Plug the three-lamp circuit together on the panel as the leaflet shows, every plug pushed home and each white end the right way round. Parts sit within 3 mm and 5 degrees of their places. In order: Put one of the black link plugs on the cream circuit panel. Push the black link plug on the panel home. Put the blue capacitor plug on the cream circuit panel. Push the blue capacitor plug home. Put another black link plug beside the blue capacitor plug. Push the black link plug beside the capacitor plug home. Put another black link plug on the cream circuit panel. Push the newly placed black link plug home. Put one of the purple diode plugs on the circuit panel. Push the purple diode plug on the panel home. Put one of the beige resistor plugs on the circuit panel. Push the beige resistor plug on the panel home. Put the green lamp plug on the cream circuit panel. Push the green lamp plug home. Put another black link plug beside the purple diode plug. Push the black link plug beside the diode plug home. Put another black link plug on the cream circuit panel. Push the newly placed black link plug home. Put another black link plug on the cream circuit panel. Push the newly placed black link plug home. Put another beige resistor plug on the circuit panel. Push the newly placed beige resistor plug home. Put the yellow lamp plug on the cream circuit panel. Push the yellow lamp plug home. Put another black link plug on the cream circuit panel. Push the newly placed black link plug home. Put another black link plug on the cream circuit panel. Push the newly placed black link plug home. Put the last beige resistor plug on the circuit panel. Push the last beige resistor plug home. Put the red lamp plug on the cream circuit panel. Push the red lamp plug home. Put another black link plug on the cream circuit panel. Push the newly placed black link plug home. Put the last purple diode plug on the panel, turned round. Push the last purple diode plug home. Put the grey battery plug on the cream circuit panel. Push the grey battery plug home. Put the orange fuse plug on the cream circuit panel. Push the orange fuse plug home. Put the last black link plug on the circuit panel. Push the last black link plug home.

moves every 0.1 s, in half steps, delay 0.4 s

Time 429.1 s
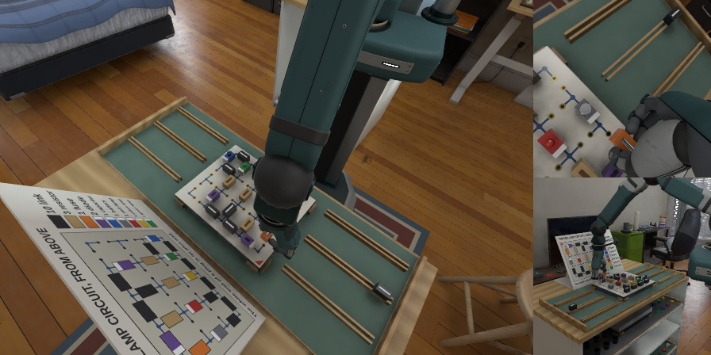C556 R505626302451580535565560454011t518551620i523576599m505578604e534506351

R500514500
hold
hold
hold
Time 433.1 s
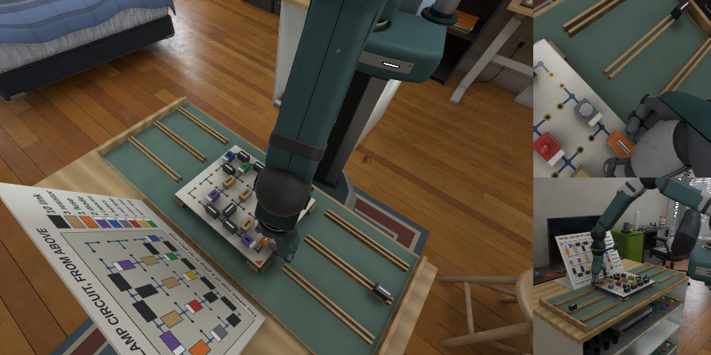C556 R507630301451580535565560454023t515539624i523575598m505578604e535508350

R508508497
R504510500
R502512500
R500514500
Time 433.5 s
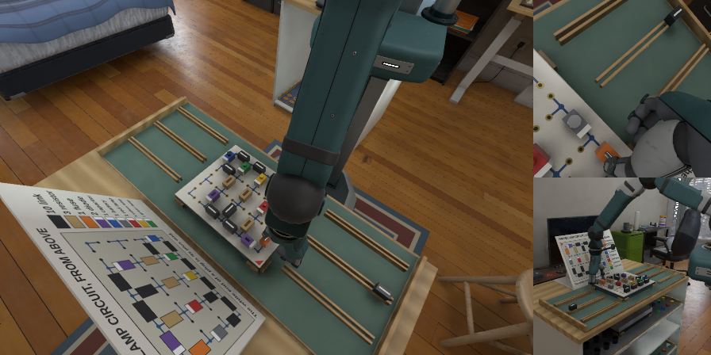C556 R511630299451580535565560454022t516540624i523575598m505578604e537508349

R500516500
R500516500
R500518500t499501499
R500520498t499501499
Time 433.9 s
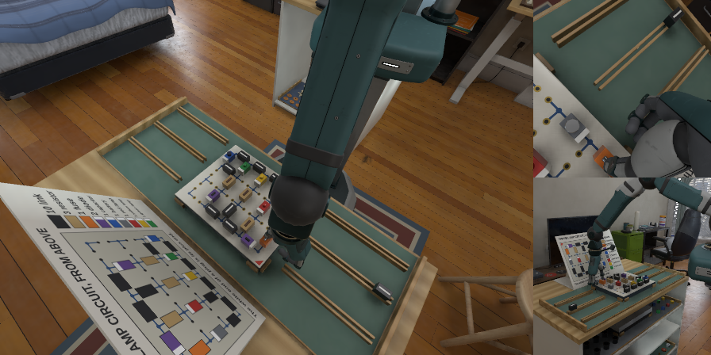C556 R511631299451580535565560454022t516540624i523575598m505578604e537509348

R500518500
R500520502t500504498
R500522500t501508498
R500522500t502512497
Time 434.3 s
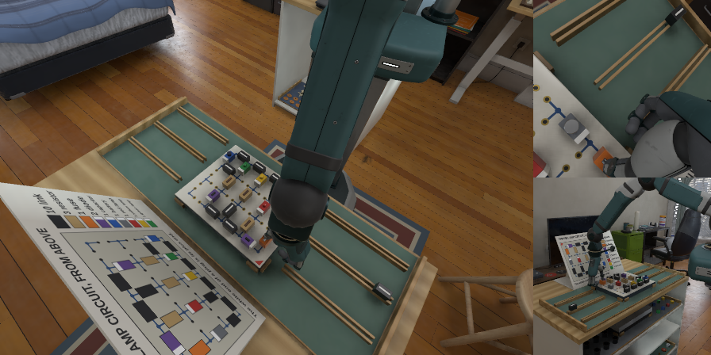C556 R511632298451580535565560454024t515537624i523575598m505578604e537510348

Rt503513496
R498516500t503513496
Rt503513496
Rt503513496
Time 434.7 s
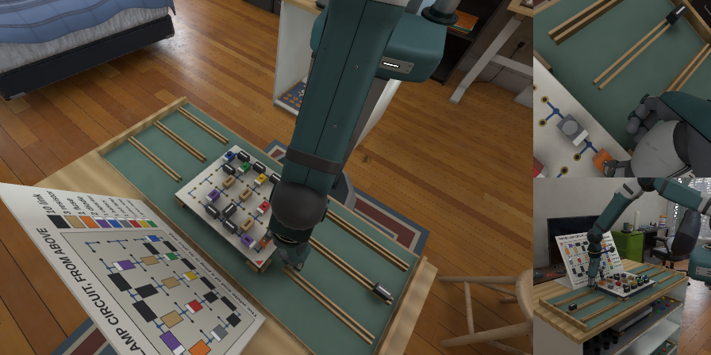C556 R511634298451580535565560454022t515539624i523575598m505578604e537511347

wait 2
R500516502t501507498
R500514502
R500508502
R500500502
R502490500
R502482500
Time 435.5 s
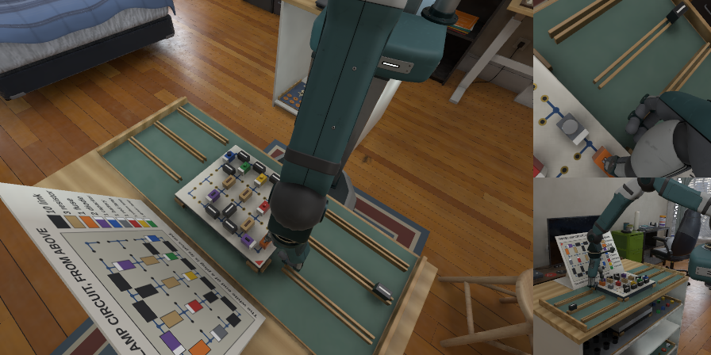C556 R511634298451580535565560454021t515541624i523575598m505578604e537511347

R500480500t499502499
R500482498t498501499
R502490498500502500500
R506496497500506500500
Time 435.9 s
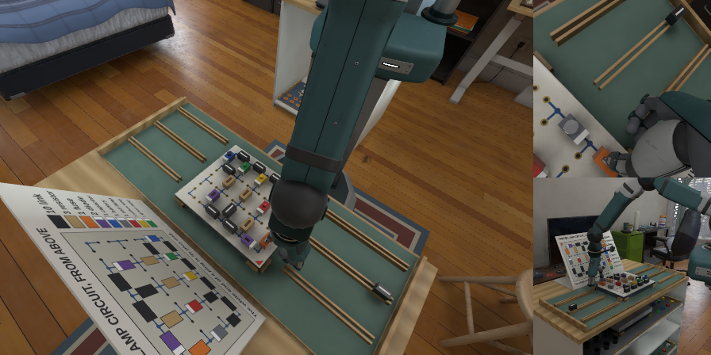C556 R511630299451580535565560454014t517547622i523575598m505578604e537508348

R510502497500508500500
R513506494500510500500
R519508492500514500500
R525508491500518500500
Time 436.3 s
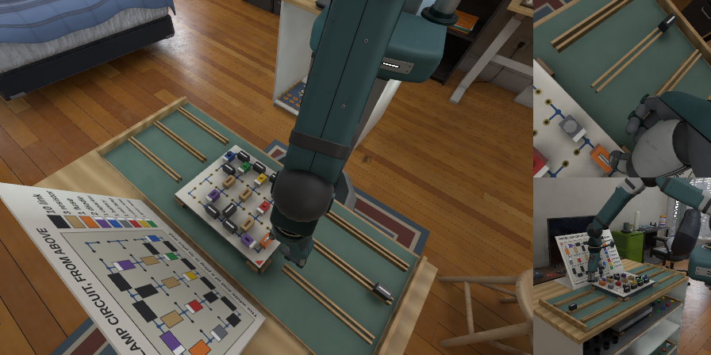C556 R512626298451580535564560453013t515548621i523575598m505578604e538506350

R529508488500522500500
R533508488500526500500
R537510487500528500500
R538510485500530500500
